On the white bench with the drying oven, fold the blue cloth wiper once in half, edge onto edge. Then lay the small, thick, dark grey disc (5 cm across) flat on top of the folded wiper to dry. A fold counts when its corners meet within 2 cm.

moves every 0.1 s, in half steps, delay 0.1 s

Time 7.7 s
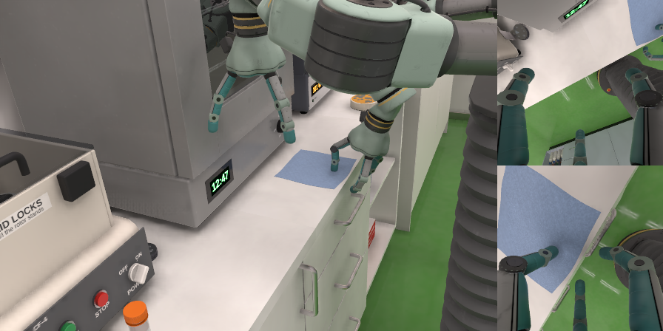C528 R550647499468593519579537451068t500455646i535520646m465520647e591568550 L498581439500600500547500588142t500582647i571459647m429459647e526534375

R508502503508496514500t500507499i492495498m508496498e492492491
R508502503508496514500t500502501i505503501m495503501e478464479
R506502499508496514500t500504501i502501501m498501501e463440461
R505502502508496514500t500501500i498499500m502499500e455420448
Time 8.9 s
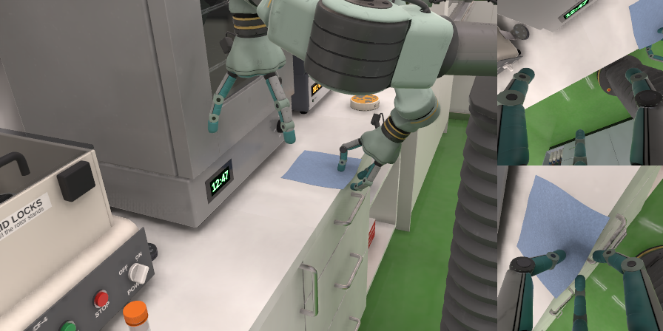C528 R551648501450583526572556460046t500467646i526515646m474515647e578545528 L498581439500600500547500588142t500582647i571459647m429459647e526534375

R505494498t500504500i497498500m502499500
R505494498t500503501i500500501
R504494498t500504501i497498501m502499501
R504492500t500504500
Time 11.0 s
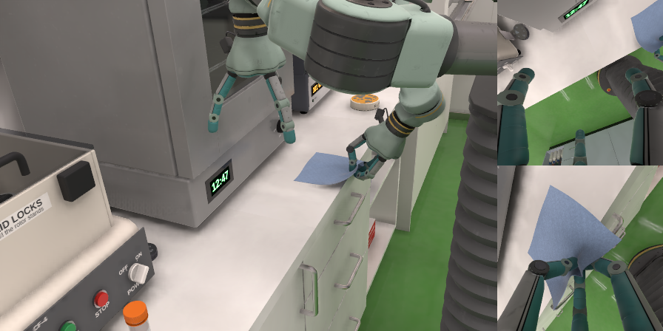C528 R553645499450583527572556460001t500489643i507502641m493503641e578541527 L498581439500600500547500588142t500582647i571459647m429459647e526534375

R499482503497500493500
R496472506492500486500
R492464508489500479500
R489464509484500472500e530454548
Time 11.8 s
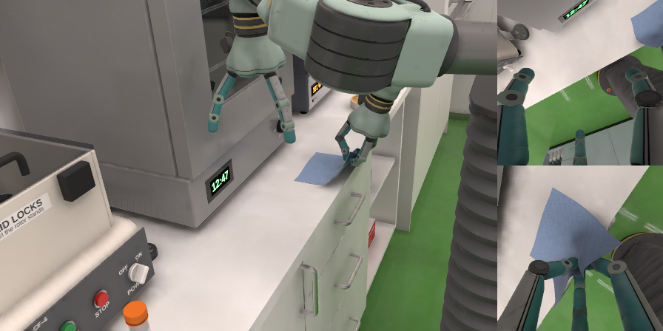C528 R550637501471594516583534455001t500489643i507503641m493503641e584532538 L498581439500600500547500588142t500582647i571459647m429459647e526534375

R503496501
hold
hold
hold
hold
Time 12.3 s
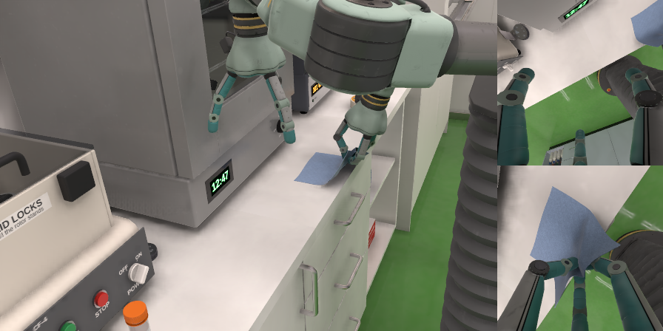C528 R550636501472595515583532454001t500489643i507503641m493503641e586531540 L498581439500600500547500588142t500582647i571459647m429459647e526534375

hold
R492492508494500487500e506510515
R481486512488500477500e515512530
R473482518482502469500m520489485e516514532
R470486517483500470500e510518522
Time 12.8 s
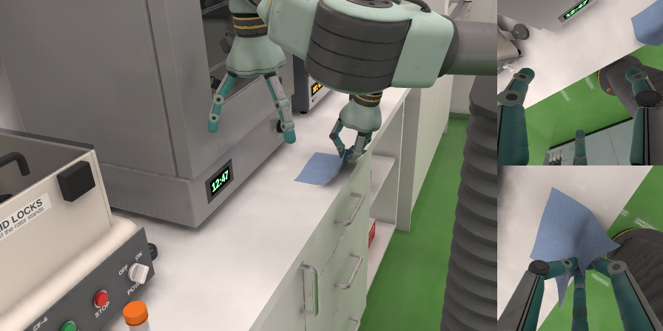C528 R548635503480597511585523453001t500489643i507503641m493503641e587532542 L498581438500600500547500588142t500582647i571459647m429459647e526534375

R470490517485500476500e503520512
R470496515488500483500
R472500516493500490500
R476504515
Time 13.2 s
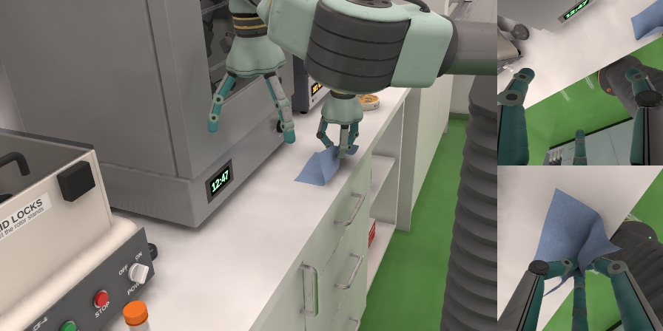C528 R542634505494600502587506452001t500489643i507502641m493503642e588535545 L498581439500600500547500588142t500582647i571459647m429459647e526534375

R487504510
hold
R502498504
hold
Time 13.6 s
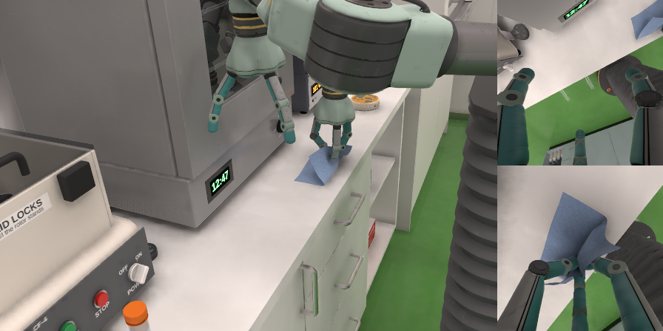C528 R539635507496600502587505452001t500489643i507503641m493503642e587537544 L498581439500600500547500588142t500582647i571459647m429459647e526534375

hold
hold
hold
hold
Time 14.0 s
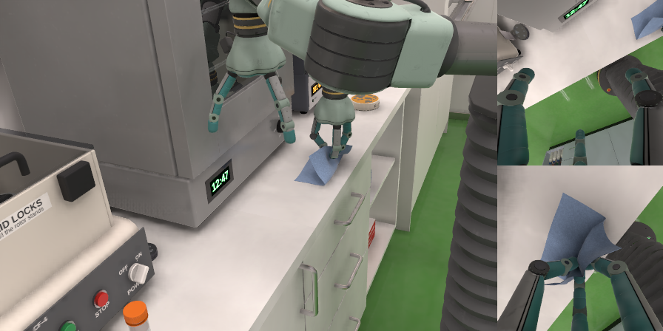C528 R539635507496600502587505452001t500489643i507503641m493503642e587537544 L498581439500600500547500588142t500582647i571459647m429459647e526534375

hold
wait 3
R500498500500484500500
R501498502500468500500
R499500503500456500500
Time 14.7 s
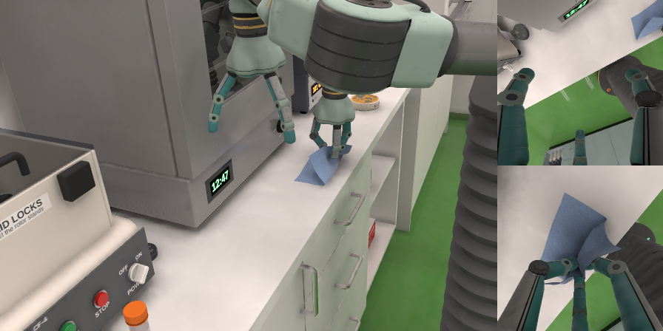C528 R539635507495600502590505456001t500489643i507503641m493503642e587537544 L498581439500600500547500588142t500582647i571459647m429459647e526534375

R501500502500454500500
R499500503500452500500
R501498502500452500500
R500498504500452500500i480490486
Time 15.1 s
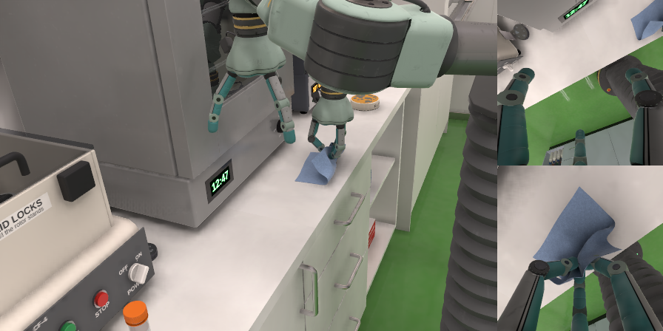C528 R539635507495600501598505483001t500489643i507503641m493503642e587537545 L498581439500600500547500588142t500582647i571459647m429459647e526534375

R501498502498454501500
R499500503498454501500
R499500503500456500500
R501500502500470500500
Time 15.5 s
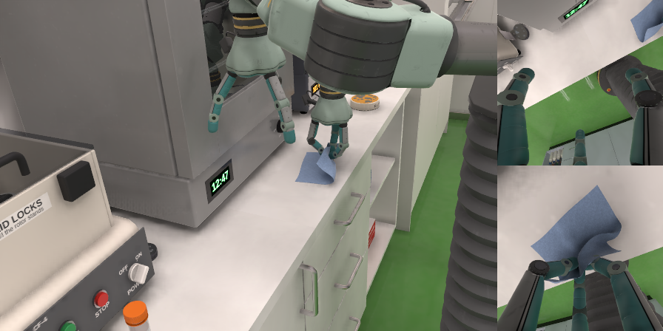C528 R538636508495600499599505511001t500489643i507502641m493503642e588538545 L498581439500600500547500588142t500582647i571459647m429459647e526534375

R503498501500484500500
hold
hold
hold
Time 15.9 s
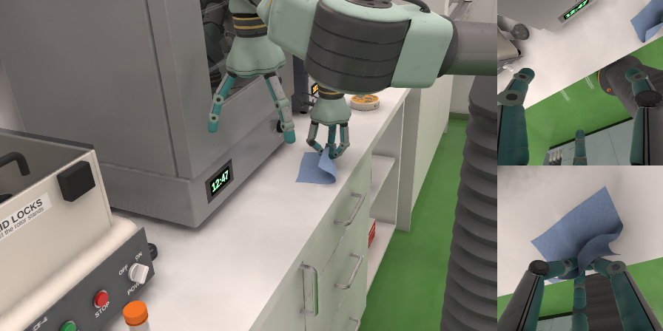C528 R538636508495600499597505522001t500489643i506502641m493503642e587538545 L498581439500600500547500588142t500582647i571459647m429459647e526534375

hold
hold
hold
hold
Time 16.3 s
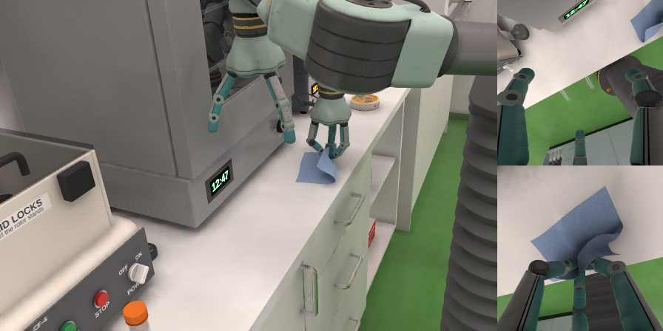C528 R538636508495600498598505522001t500489643i506502641m493503642e587538545 L498581439500600500547500588142t500582647i571459647m429459647e526534375

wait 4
R503498501500514500500
R503498501500530500500
R501498502500542500500
R501498502501544497500
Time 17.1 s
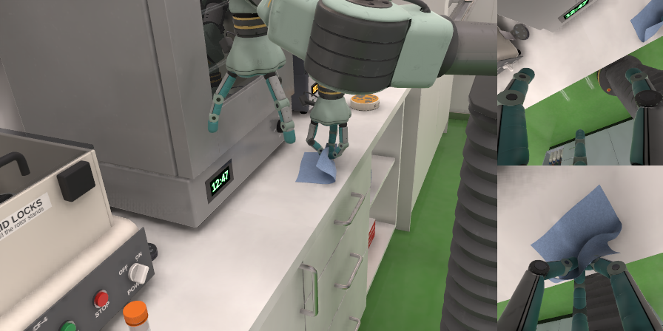C528 R538636508495600499599505511001t500489643i506502641m493503642e587538545 L498581439500600500547500588142t500582647i571459647m429459647e526534375

R499498503500546496500
R497496503499546494500
R495496504499544494500
R495498504499542492500
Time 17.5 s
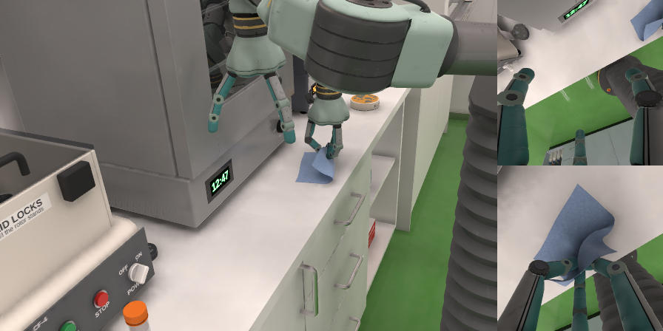C528 R537636508498600500599502483000t500489643i506503641m494503642e587539544 L498581439500600500547500588142t500582647i571459647m429459647e526534375

R493498505498540490500
R492500506495540489500
R492500506495532489500
R492500506493526490500
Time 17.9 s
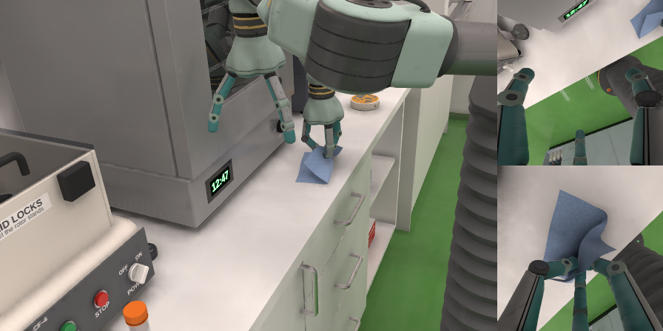C528 R535636509504600498591495460000t500489643i506503641m495503641e586541543 L498581439500600500547500588142t500582647i571459647m429459647e526534375

R493500505493514490500
R493498505494506492500
hold
R501498502499500498500
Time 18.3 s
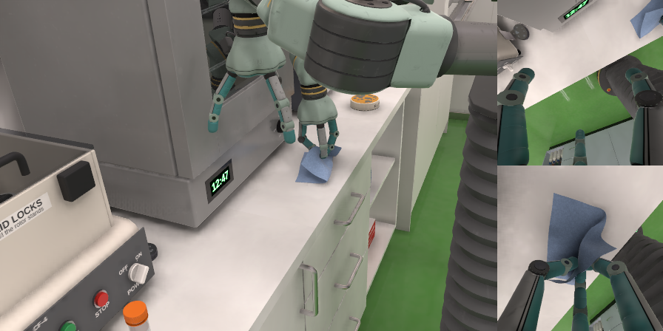C528 R534636510510599494587488452000t500489643i506503641m495503641e584544542 L498581439500600500547500588142t500582647i571459647m429459647e526534375

hold
hold
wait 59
R505496502502494504500
R505496502504488509500m518488486
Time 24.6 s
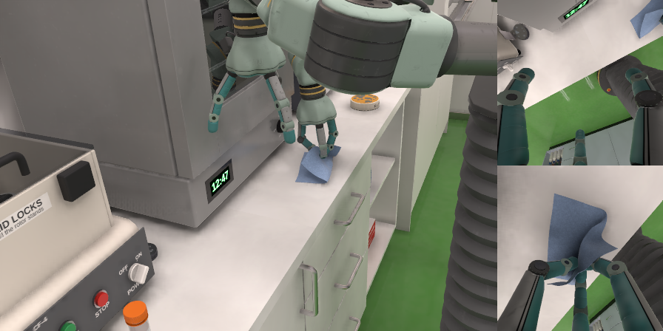C528 R533636510510599494587488452000t500489643i506502641m496504641e584545541 L498581439500600500547500588142t500582647i571459647m429459647e526534375

R508494503506484513500t500517490m517489486
R508494503506482513500t500515492i483492489m515490489
R508494503506482513500t500510495i488494493m510493493
R508494503506482513500t500508496i491496495m508494495
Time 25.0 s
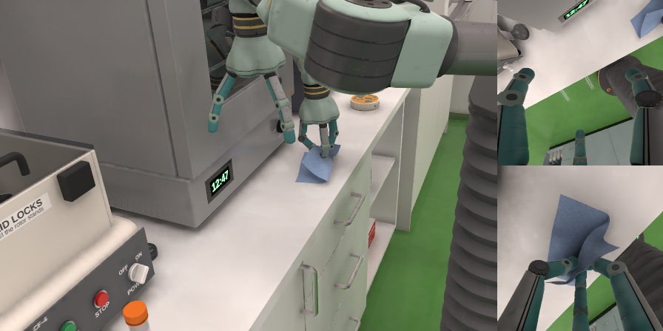C528 R534636510505600497591494459000t500489644i506503641m496504642e585542543 L498581439500600500547500588142t500582647i571459647m429459647e526534375

R508494503506482513500t500505498i495498498m503497498e503484503
R507492501506484513500t500497501i504503502m494502502
R497482503505486515500t500484502i517511504m481510504
R487468506505492517500t500474502i527516504m472515504
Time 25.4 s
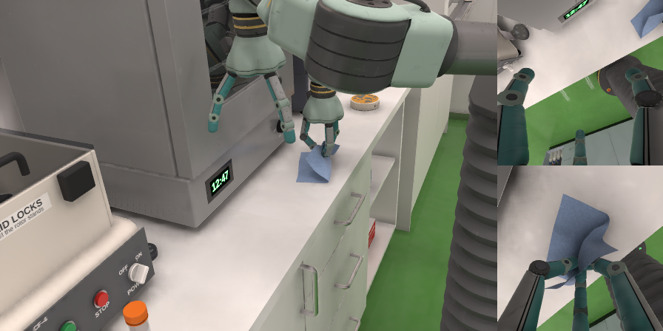C528 R534635511497600501595503470001t500488644i507503642m494504642e586539544 L498581439500600500547500588142t500582647i571459647m429459647e526534375

R482448514505494522500t500473502i530517503m470517503
R485436522507496525500t500476501i523513501m477513501
R495434528507496525500
R504440529506498524500
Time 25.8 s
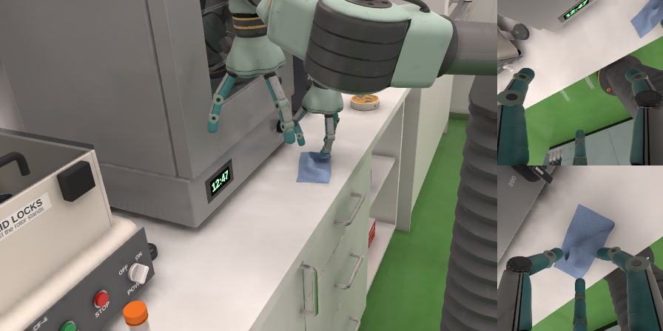C528 R531628513485599504595516474067t500459647i536521647m464521647e589533546 L498581439500600500547500588142t500582647i571459647m429459647e526534375

R509450526504500518500
R509462520504500514500
hold
R504490505502500504500
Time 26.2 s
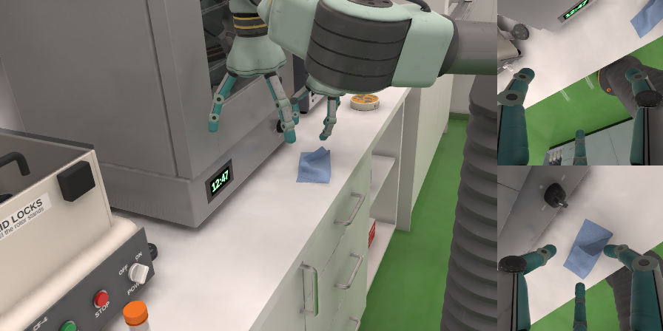C528 R531619518473596506593528476081t500451647i542524647m458524647e595525551 L498581439500600500547500588142t500582647i571459647m429459647e526534375

hold
hold
hold
hold
